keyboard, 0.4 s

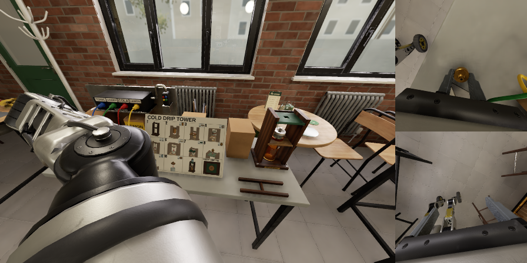R 397 262 -208, 0 100 0, 50 0 -87, 110. L -333 554 474, 0 100 0, -25 0 97, 33. Base. Head 60 35. Camera 587, 0 58 81, 100 0 0

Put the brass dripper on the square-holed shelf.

L> a1 r63 s14 x33
